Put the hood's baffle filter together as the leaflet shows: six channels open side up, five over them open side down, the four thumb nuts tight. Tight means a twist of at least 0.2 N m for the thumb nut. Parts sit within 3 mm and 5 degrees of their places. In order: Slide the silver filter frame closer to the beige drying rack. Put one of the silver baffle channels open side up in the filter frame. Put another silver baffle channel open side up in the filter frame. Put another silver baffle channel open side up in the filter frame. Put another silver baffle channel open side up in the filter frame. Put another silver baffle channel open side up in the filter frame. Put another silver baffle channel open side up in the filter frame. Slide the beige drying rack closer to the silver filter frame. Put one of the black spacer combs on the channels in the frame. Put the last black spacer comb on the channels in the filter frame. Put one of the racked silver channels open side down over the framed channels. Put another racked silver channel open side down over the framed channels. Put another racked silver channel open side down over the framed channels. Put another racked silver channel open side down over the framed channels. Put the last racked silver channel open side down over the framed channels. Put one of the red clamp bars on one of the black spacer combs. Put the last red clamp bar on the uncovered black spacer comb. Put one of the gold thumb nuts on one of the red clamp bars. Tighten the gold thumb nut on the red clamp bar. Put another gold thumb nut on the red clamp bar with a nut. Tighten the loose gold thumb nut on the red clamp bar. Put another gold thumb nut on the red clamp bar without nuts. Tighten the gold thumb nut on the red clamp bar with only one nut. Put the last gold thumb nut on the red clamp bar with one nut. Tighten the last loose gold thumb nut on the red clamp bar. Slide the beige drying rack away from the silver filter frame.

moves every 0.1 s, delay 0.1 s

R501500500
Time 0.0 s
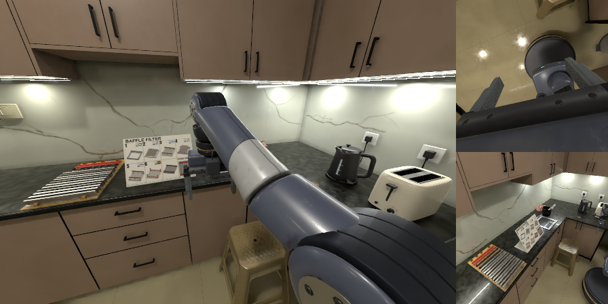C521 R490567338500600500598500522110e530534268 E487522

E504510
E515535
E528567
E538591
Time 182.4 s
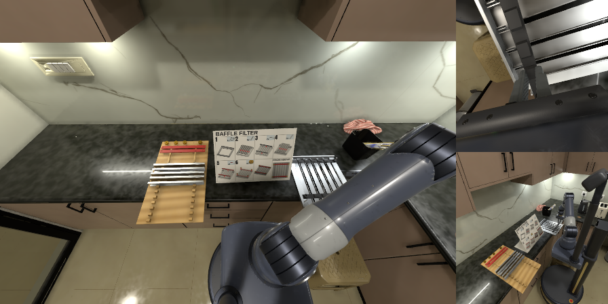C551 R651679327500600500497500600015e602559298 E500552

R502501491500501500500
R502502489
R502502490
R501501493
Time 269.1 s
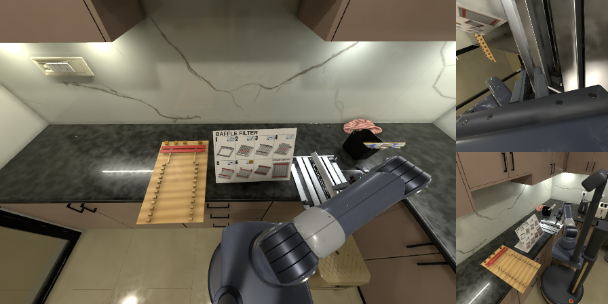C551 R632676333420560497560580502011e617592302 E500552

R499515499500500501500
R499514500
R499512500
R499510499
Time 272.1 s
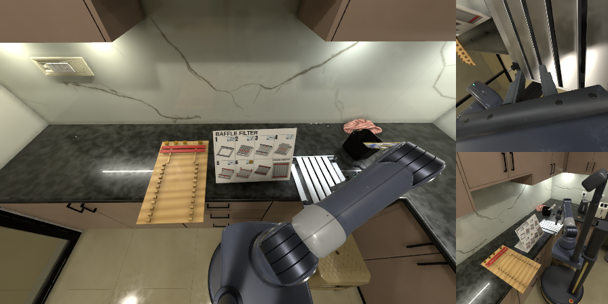C551 R628676331437577491577564504027e610576304 E500552

R446494504502497490500
R447494504502495490500
R447494503502494490500
R447495503502493489500
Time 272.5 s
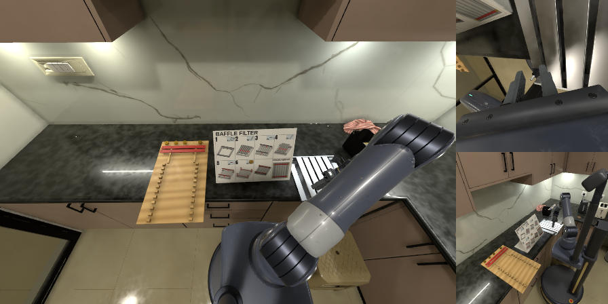C551 R605674333449586490585552509027e594557306 E500552

R448497503503491490500
R448497503503490491500
R448497502503490491500
R447497502503490492500
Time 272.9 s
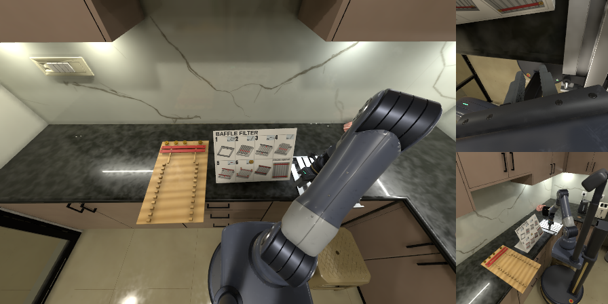C551 R582672334465593488590537523027e576545308 E500552

R447497502503490494500
R447496501503490495500
R446496501503489495500
R446497501503489496500
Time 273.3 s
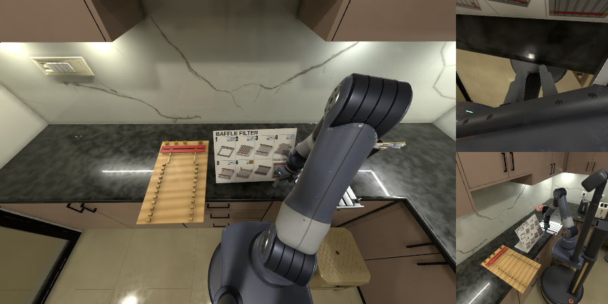C551 R559671335477597488589526538027e558538308 E500552

R446497502503490496500
R446497502503490497500
R445498502503489497500
R445499502503489498500
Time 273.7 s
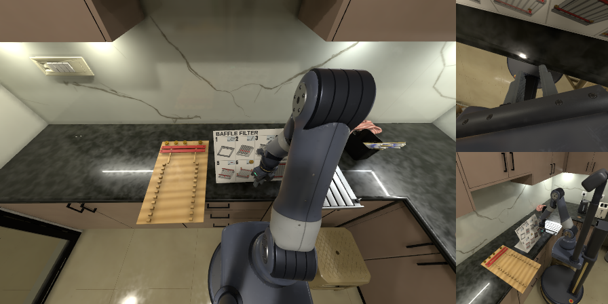C551 R535670336486599489583517553027e542535307 E500552

R446498504503489498500
R446497505502489498500
R446497506502488498500
R446498508502488499500
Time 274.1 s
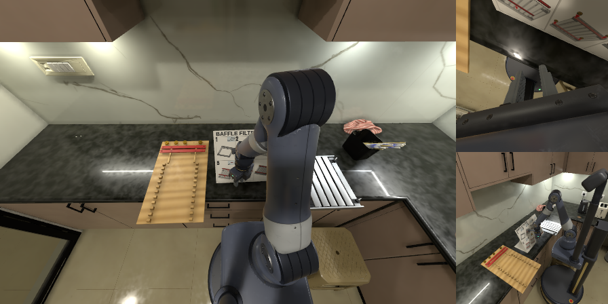C551 R511669337493599492573511567027e526536306 E500552

R446499510503488499500
R446500513503487499500
R447501516502486499500
R448502520502486499500
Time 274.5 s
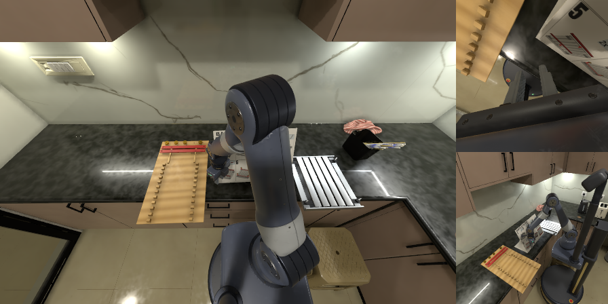C551 R490669341497600494561506579027e513539305 E500552

R451504524502486500500
R455506529502485500500
R459507534502485500500
R464509539502485500500
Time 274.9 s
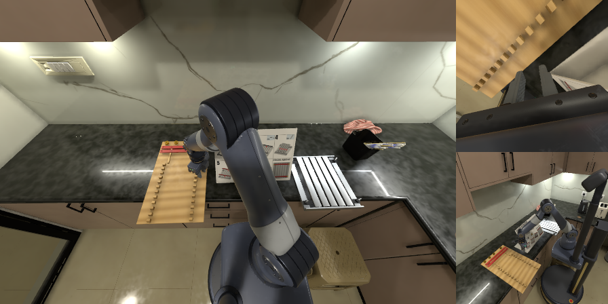C551 R465671352500600497540503592027e500548310 E500552

R470510542502486500500
R478512546501487501500
R484514550501488501500
R489516553501489501500
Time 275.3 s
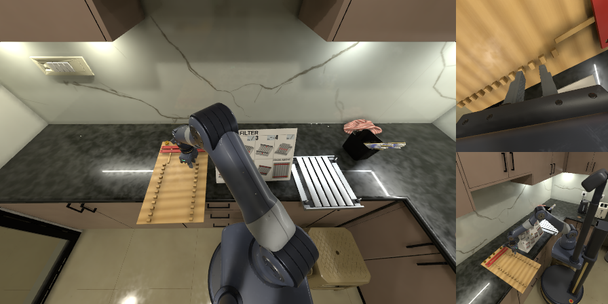C551 R451675370500600499519501598027e492563320 E500552

R492515553501489500500
R494515551501490500500
R496514546501492501500
R499510534501494501500
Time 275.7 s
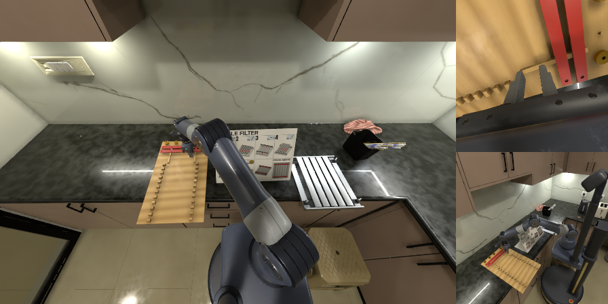C551 R446682393501600499503501600027e490585332 E500552

R500505521
R500501510501499500500
hold
hold
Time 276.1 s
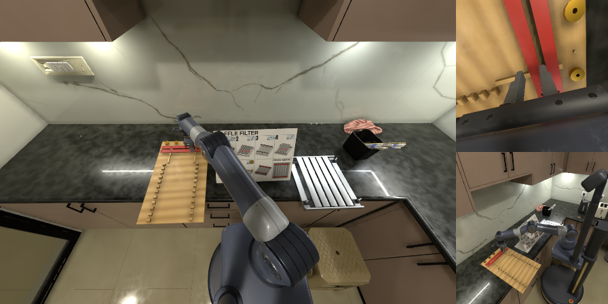C551 R446686404500600500497500600027e490601336 E500552

hold
hold
hold
R503498499
hold
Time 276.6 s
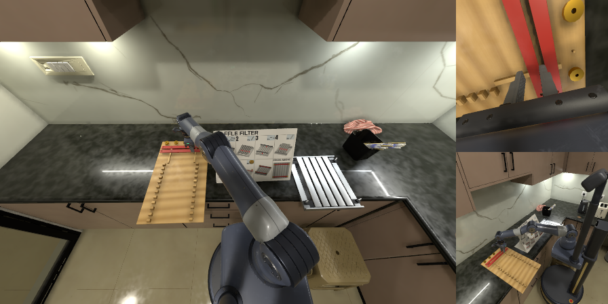C551 R446686404500600500497500600027e490601337 E500552

hold
hold
R495505499
R491511500
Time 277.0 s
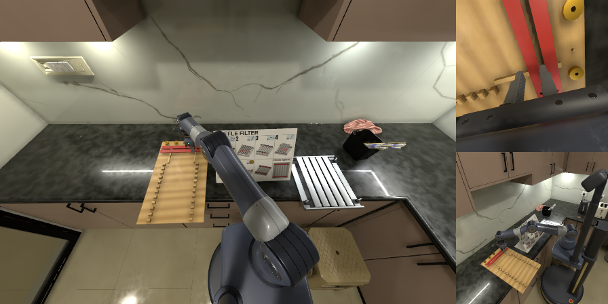C551 R446685404500600500497500600027e490600337 E500552

R493512500
R497509499
hold
hold
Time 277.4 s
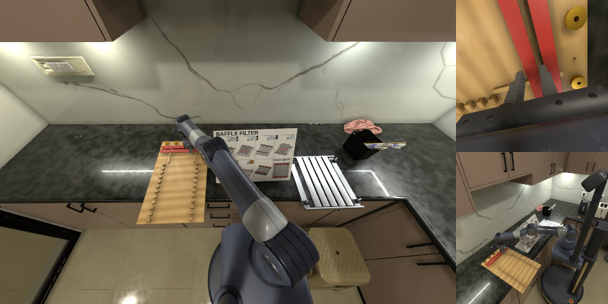C551 R443689405500600501497499600027e489608337 E500552

R501500498499499500500
R501496497
R501495497
hold
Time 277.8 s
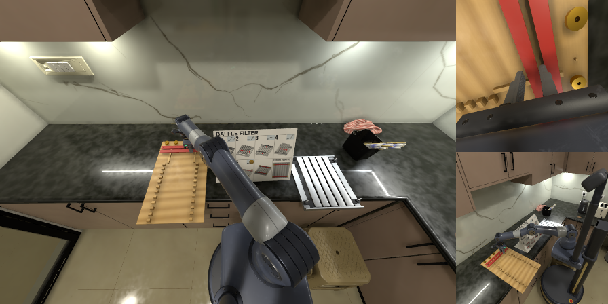C551 R443689404500600500497500600027e489607337 E500552

hold
hold
R501500500
hold
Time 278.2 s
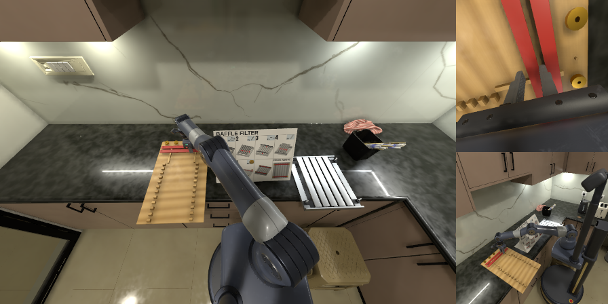C551 R443688404500600500496500600027e489606336 E500552

R502502500
R502503500
R501504499
R501505499
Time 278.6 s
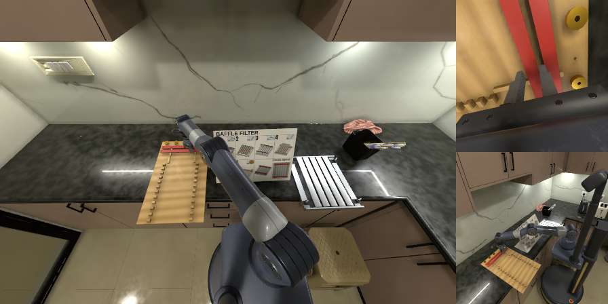C551 R443689405500600500496500600027e489607337 E500552

hold
hold
R501500498
R502496498
R502495499
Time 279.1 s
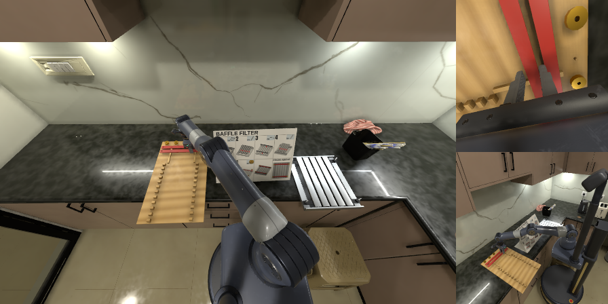C551 R443689405500600500496500600027e489607337 E500552

R501496499
hold
hold
R501499499
R501500499
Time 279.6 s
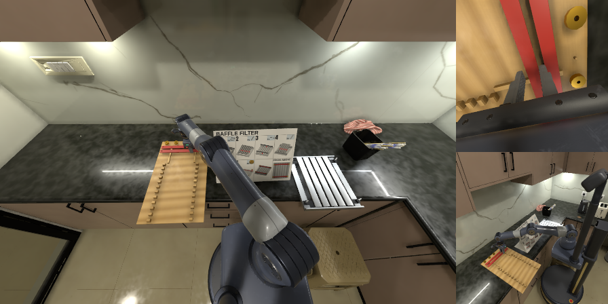C551 R444688404500600500496500600027e489606337 E500552

R501502499
R501504499
R501504499
R501505499
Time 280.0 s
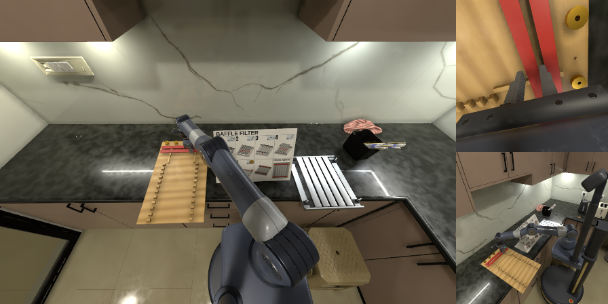C551 R444689404500600500496500600027e489607337 E500552

hold
hold
R502500498
R502495498
R502494498
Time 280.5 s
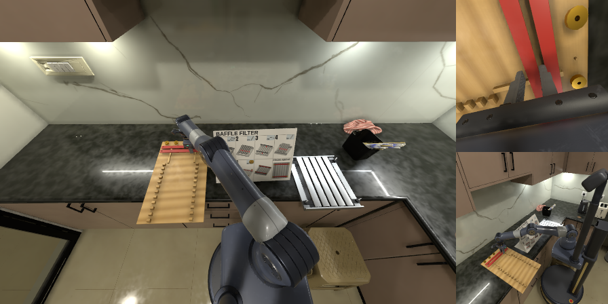C551 R443689404500600501496499600027e489607337 E500552

hold
R501498499
hold
hold
